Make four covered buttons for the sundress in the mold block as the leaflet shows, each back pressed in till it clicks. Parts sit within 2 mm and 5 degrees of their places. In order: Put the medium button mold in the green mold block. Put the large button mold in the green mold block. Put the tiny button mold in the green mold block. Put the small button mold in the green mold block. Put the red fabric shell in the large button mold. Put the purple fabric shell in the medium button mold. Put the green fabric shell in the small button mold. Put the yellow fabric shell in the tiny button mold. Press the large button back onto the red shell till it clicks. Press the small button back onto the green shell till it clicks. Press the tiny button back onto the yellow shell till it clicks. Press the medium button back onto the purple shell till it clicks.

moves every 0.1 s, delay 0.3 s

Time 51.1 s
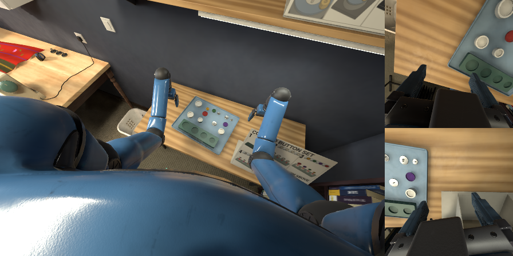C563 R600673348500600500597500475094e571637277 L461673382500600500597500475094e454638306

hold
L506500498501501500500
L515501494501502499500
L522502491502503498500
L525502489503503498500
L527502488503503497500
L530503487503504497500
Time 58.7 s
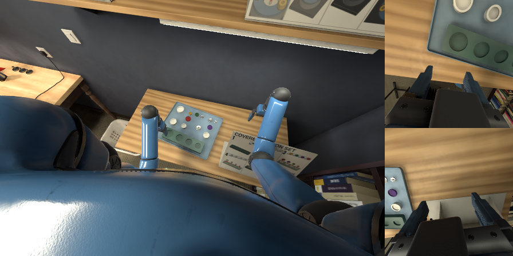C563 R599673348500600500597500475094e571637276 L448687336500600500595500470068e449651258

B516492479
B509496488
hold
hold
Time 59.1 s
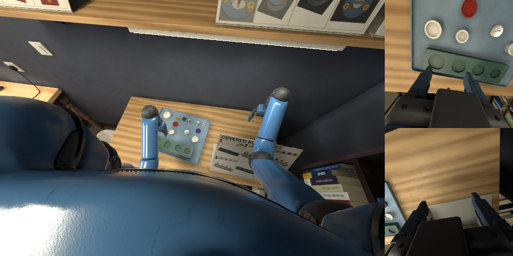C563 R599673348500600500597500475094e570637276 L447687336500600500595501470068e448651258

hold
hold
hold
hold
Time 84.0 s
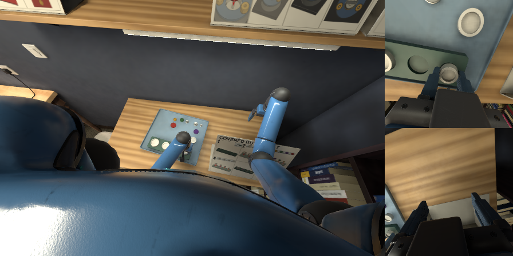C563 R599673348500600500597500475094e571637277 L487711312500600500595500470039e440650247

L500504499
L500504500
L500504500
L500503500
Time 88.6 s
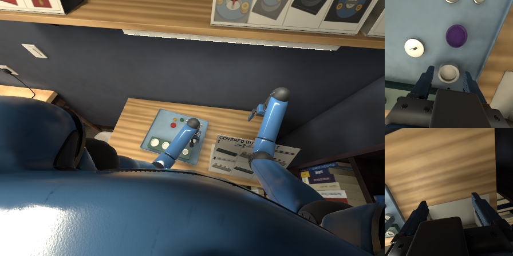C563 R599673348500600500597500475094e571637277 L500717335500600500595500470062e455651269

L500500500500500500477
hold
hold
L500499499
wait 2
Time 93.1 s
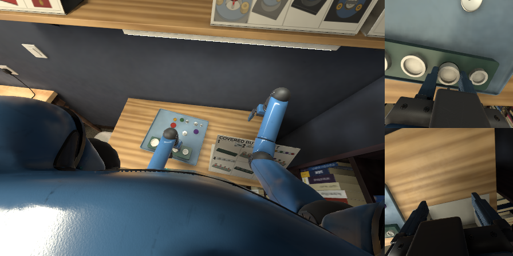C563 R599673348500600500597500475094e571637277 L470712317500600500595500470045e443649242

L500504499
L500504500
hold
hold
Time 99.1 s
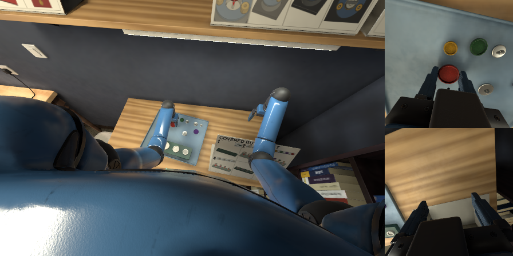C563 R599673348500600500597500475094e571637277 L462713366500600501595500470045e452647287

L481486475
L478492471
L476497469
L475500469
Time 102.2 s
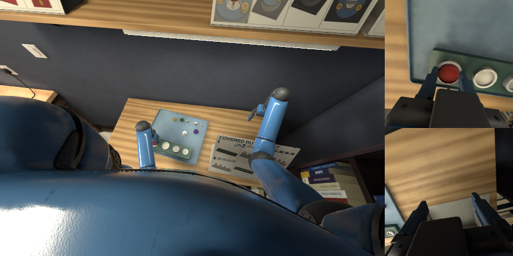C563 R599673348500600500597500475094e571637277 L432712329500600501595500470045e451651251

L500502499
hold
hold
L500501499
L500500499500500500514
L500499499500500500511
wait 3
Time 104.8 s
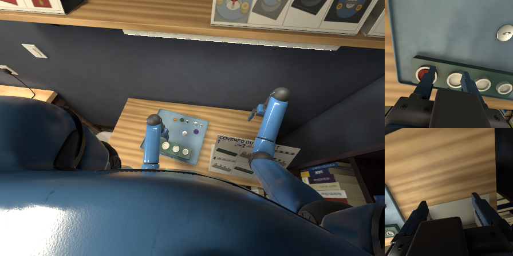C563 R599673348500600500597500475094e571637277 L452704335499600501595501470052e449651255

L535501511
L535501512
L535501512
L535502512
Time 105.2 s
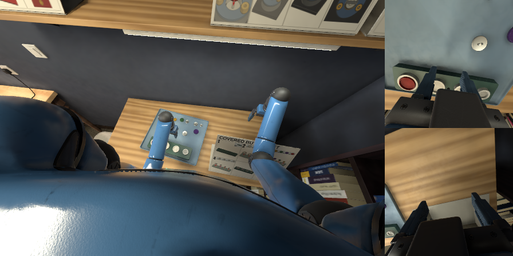C563 R599673348500600500597500475094e571637277 L467704340500600501595501470052e450651262

L534504512
L533504511
L532504511
L530504510
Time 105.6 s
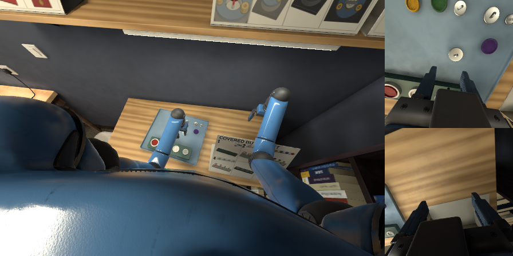C563 R599673348500600500597500475094e571637277 L483706345500600501595501470052e454650271

L527505509
L525505508
L522506507
L519508506
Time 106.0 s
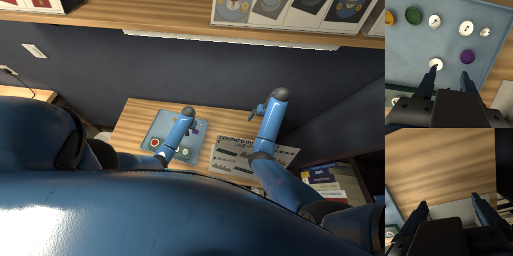C563 R599673348500600500597500475094e571637277 L496708350500600501595501470052e459649279

L514510505
L509511503
L505506501
hold
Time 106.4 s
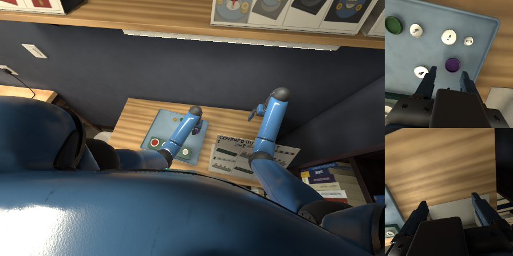C563 R599673348500600500597500475094e571637277 L505712352500600501595500470052e464647284

L500500500500500500500
L499500500
L499500500
L500503499
L500506499
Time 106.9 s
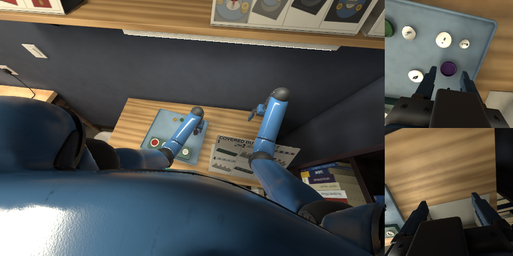C563 R599673348500600500597500475094e571637277 L506714353500600501595500470052e465646285

L499509499
L499510500
L500509500
L500507501
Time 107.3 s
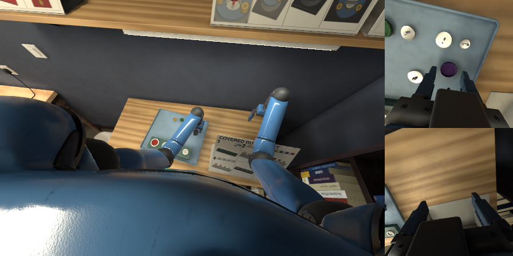C563 R599673348500600500597500475094e571637277 L506715353500600501595500470052e464646285

L500504500
L500501500
hold
L500500500500500500482
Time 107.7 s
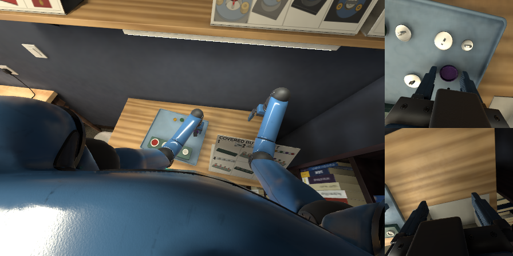C563 R599673348500600500597500475094e571637277 L506719353500600500595500470052e465646285

hold
hold
L500499500
hold
hold
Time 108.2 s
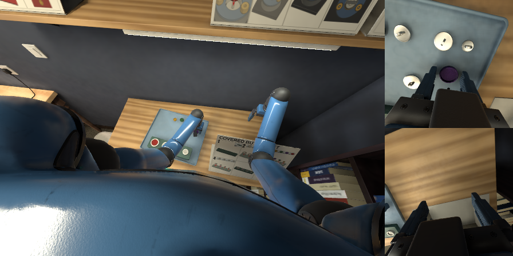C563 R599673348500600500597500475094e571637277 L506720353500600500595500470047e465646285

hold
L500500500500500500494
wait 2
L499493500
L499485499
L498479498
L496477497
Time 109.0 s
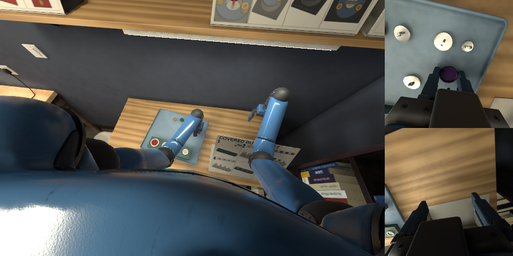C563 R599673348500600500597500475094e571637277 L506718353500600500595500470039e465646285

L491477494
L485479491
L478484487
L472489484
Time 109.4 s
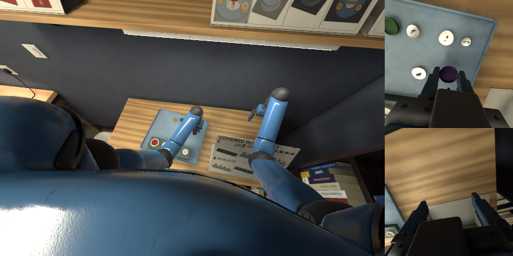C563 R599673348500600500597500475094e571637277 L504709351500600501595500470039e463647282

L468494482
L466498482
L466500481
L467501481
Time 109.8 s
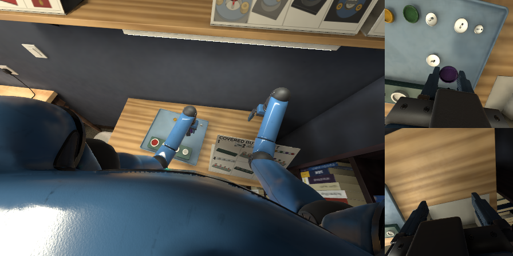C563 R599673348500600500597500475094e571637277 L492703345500600501595500470039e456650273

L467502481
L467502481
L468503482
L469503483
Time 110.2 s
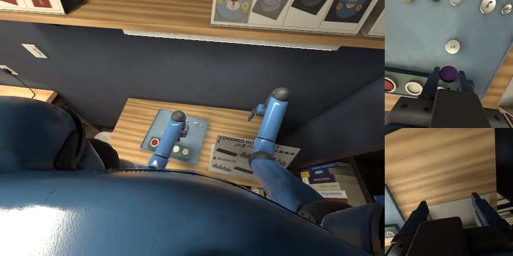C563 R599673348500600500597500475094e571637277 L477703337500600500595500470039e450651262

L471504484
L474505485
L477506486
L479506488
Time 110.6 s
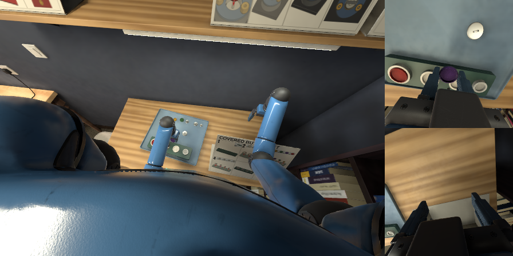C563 R599673348500600500597500475094e571637277 L462705328500600500595500470039e447651251

L483507491
L488508493
L494506496
L499504498
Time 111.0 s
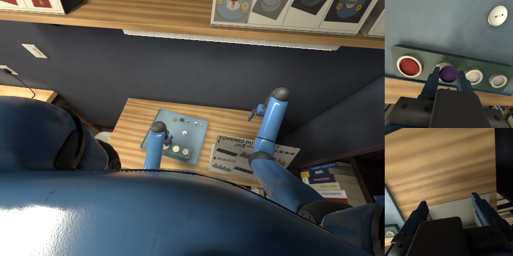C563 R599673348500600500597500475094e571637277 L454708324500600500595500470039e448650244

L500503500
L500502500
L500501500
hold
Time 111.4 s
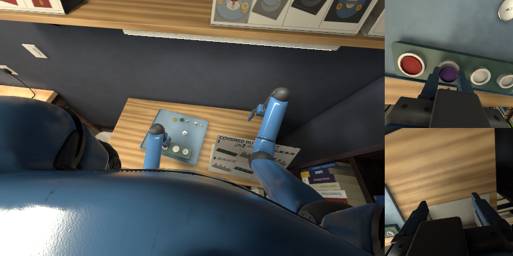C563 R599673348500600500597500475094e571637277 L452710323500600500595500470039e448650243

hold
L499500500
L499501500
L500502500
L500503500
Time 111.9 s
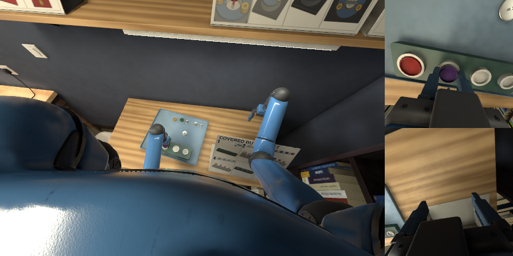C563 R599673348500600500597500475094e571637277 L452710323500600500595500470039e448650243

L500503500
L500503500
hold
hold
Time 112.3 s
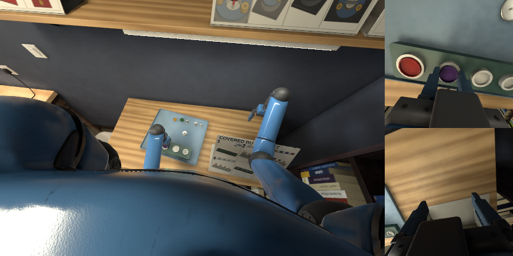C563 R599673348500600500597500475094e571637277 L452712323500600500595500470039e448650243

L500501500500500500514
L500501500500500500511
hold
hold
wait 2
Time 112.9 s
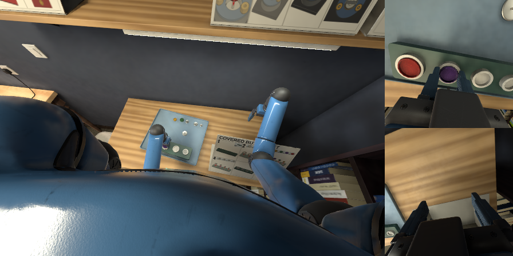C563 R599673348500600500597500475094e571637277 L452712323500600500595500470043e448650244

hold
hold
hold
hold
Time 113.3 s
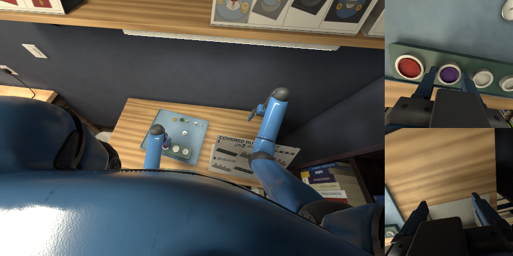C563 R599673348500600500597500475094e571637277 L452712323500600500595500470053e448650243

hold
hold
L500495500500498500500
L500489501500495500500
L503486506500493500500
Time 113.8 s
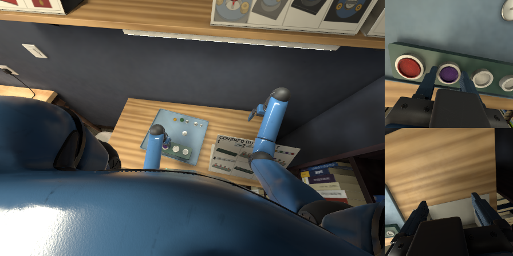C563 R599673348500600500597500475094e571637277 L452712323500600500595500470051e448650243

L506486512500491500500
L508489517500490500500
L510493521500490500495
L511496524500489500500
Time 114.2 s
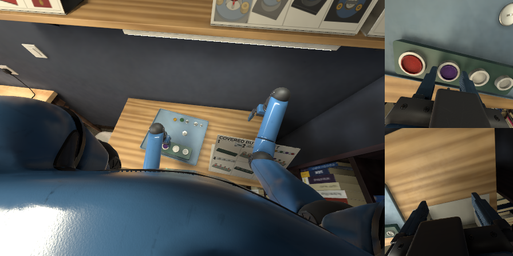C563 R599673348500600500597500475094e571637277 L454707326500600500598500480050e448650246

L512498525500488500500
L512499527500487500505
L513499528500486500500
L513500529500486500500
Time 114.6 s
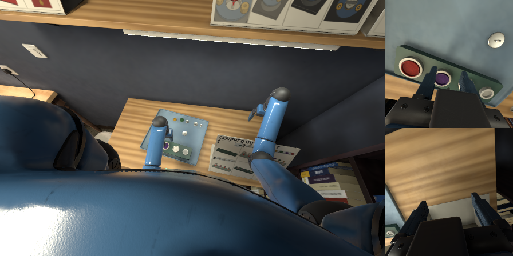C563 R599673348500600500597500475094e571637277 L458705335500600500600500495046e449651257

L513501529501486500500
L514502530501486499500
L514502530500486499500
L513502529500486500500
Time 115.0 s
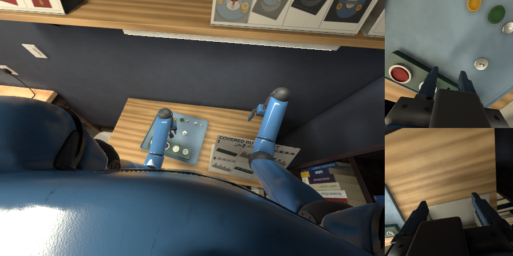C563 R599673348500600500597500475094e571637277 L464705347499600500599501516045e451651270

L513502528500487500500
L513503527501487500500
L512505526501487500500
L511505524500488500500
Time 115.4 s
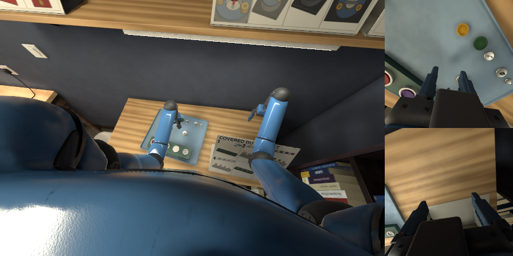C563 R599673348500600500597500475094e571637277 L470706360499600500593501537045e454648284

L510505523500489499500
L508507521501491499500
L506508517501492500500
L505509511500492500500
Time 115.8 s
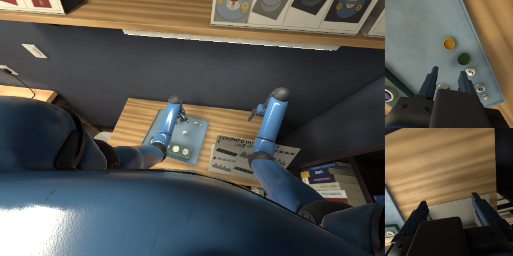C563 R599673348500600500597500475094e571637277 L475708372499600500584501554045e457643295

L504509507500494500500
L502506503501497500500
hold
hold
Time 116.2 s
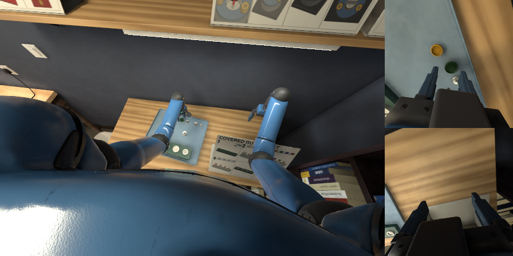C563 R599673348500600500597500475094e571637277 L478713378500600500577500564045e459640302

hold
L500503499
L500506499
L500509499
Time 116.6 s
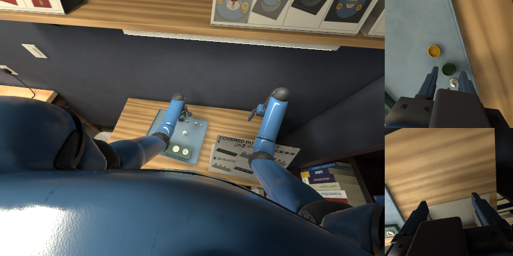C563 R599673348500600500597500475094e571637277 L478714379500600501576500565045e459640302

L500509500
L500508500
L500507500
hold
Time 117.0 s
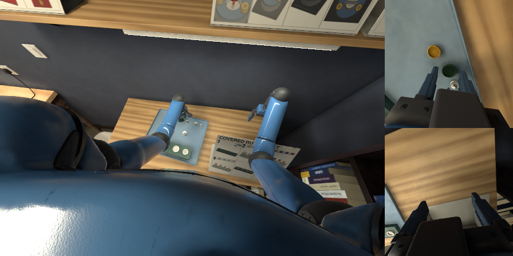C563 R599673348500600500597500475094e571637277 L478717378500600501576500565045e460640303

L500501500
L500500500500500500483
hold
hold
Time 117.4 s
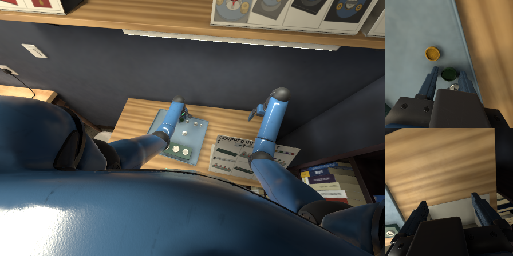C563 R599673348500600500597500475094e571637277 L478719378500600501576500565045e460639303

hold
hold
hold
L500500500500500500494
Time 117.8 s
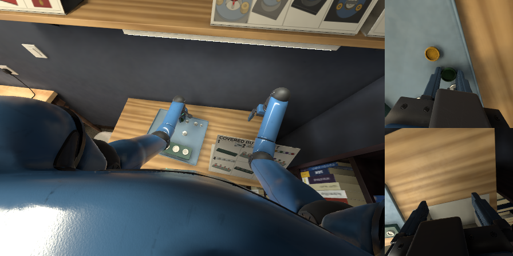C563 R599673348500600500597500475094e571637277 L478719379500600500576500565033e460639303

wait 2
L500493500
L501486500
L500481499
L499478497
L499477492
L498478486
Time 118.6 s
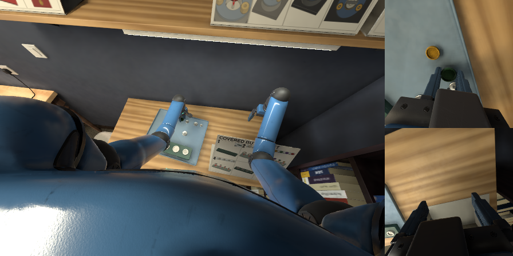C563 R599673348500600500597500475094e571637277 L478715379500600501576500565033e459640302

L497482479
L497487473
L497493468
L496498464
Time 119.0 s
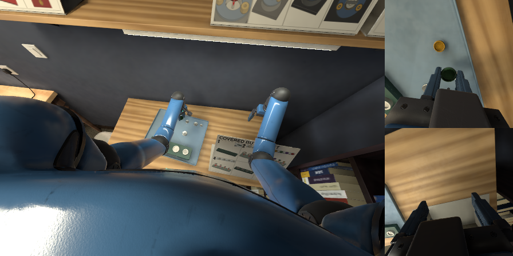C563 R599673348500600500597500475094e571637277 L477705374500600501576500565033e458644295

L496500463
L495500463
L495501464
L496502465
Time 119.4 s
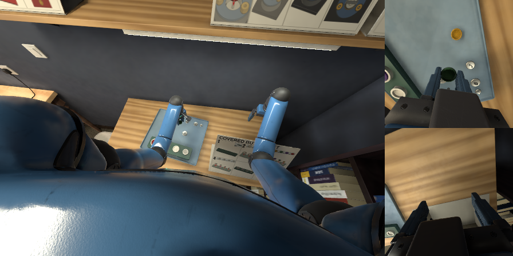C563 R599673348500600500597500475094e571637277 L476703360500600501576500565033e455649280

L497502466
L497503467
L497504468
L497505469
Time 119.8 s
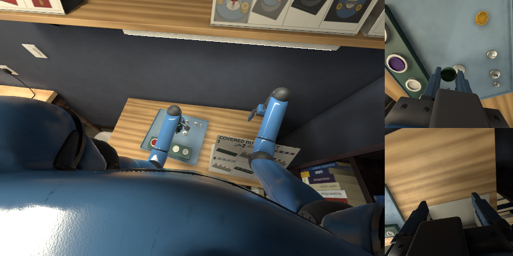C563 R599673348500600500597500475094e571637277 L474703344500600501576500565033e451651265

L497505471
L497504473
L497505476
L497506479
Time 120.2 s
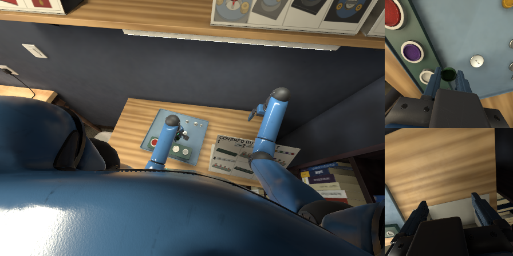C563 R599673348500600500597500475094e571637277 L473705330500600501576500565033e447651253

L498507483
L498508487
L499506493
L500504498
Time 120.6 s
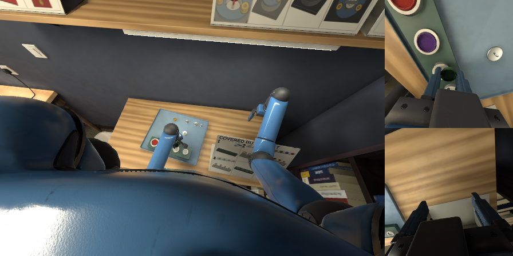C563 R599673348500600500597500475094e571637277 L471707320500600500576500565033e443650244

L500503500
L500502500
hold
hold
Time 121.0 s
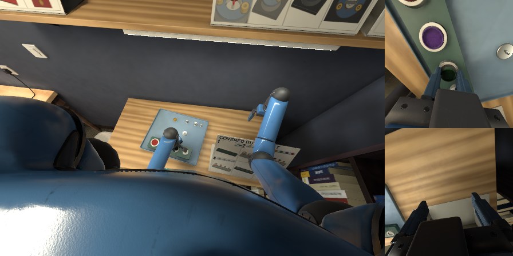C563 R599673348500600500597500475094e571637277 L471710317500600500576500565033e443649242

L500500499
L499501499
L499502499
L499502499
L500503500
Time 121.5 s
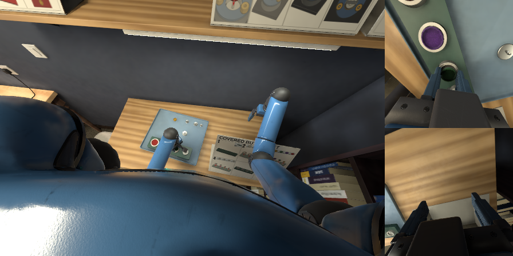C563 R599673348500600500597500475094e571637277 L471710317500600500576500565033e442649242

L500503500
hold
hold
L499500500500500500514
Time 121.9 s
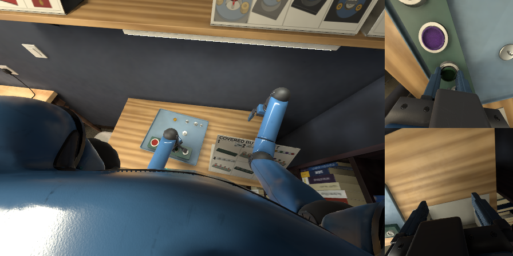C563 R599673348500600500597500475094e571637277 L471712317500600500576500565033e442649242

L499500500500500500510
hold
hold
hold
hold
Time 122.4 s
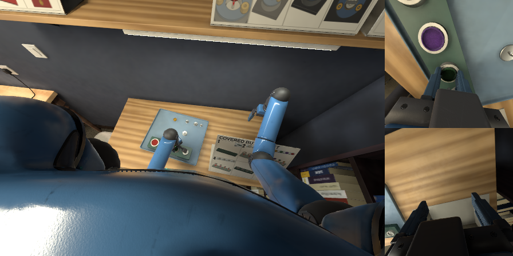C563 R599673348500600500597500475094e571637277 L470712317500600500576500565033e442649242

hold
hold
L500493501
L500486503
L500484508
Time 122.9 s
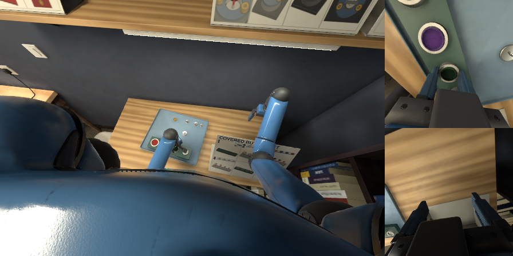C563 R599673348500600500597500475094e571637277 L470712317500600500576500565043e442649242

L499487515
L497490523
L497494528
L497496532
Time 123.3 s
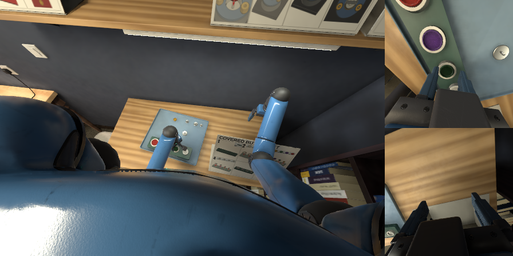C563 R599673348500600500597500475094e571637277 L470706321500600501576500565043e444650245

L497498533
L497500534
L496501535
L496501535
